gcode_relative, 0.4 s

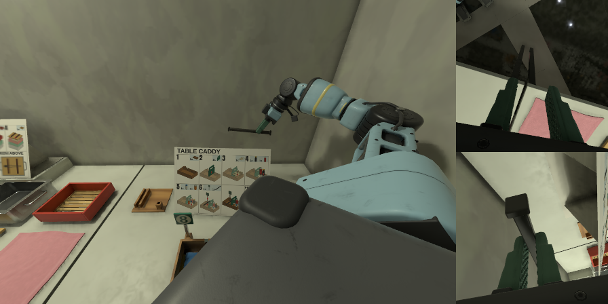R 373 -653 314, 45 22 -87, -45 89 -1, 11. L 407 322 267, 0 0 -100, 69 73 0, 33. Base. Head -50 33. Camera 70 -68 612, 54 -64 -55, -77 -64 0

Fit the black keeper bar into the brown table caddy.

T1 G91 G1 X15.2 Y50.9 Z5.4 A0.0 B0.0 C-9.7 S0.0
